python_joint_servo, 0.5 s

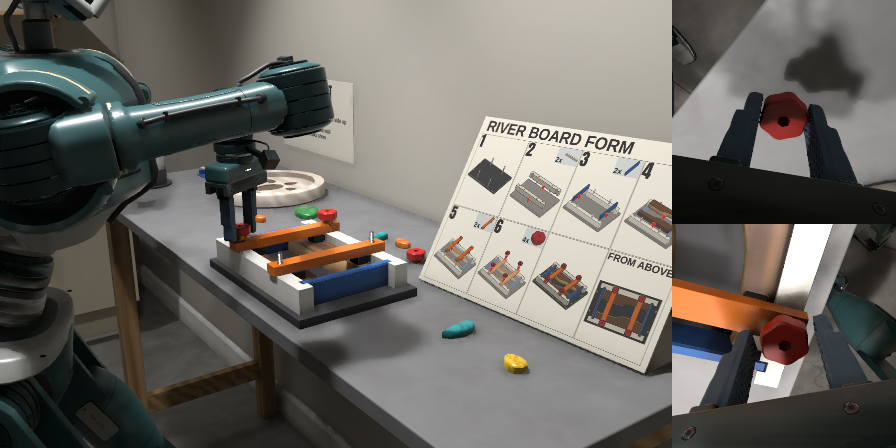R joints 98 -9 -97 98 -83 81 -33, 287 131 91, 0 0 -100, -65 -76 0, 46. L joints 77 130 -95 96 97 -75 -73, 95 662 57, 0 0 -100, 62 79 0, 34. Torso joints 388. Base. Camera 224 -1055 456, 18 94 -29, 98 -20 -2
right.servo_j([1.710, -0.161, -1.689, 1.708, -1.453, 1.415, -0.583])
right.gripper.move(0.046)
left.servo_j([1.351, 2.270, -1.656, 1.675, 1.693, -1.306, -1.281])
left.gripper.move(0.034)
torso.move(0.388)
base.move(0.000, 0.000, 0.000)

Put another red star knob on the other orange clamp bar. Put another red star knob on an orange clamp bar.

right.servo_j([1.673, -0.155, -1.661, 1.710, -1.485, 1.451, -1.602])
left.gripper.move(0.000)
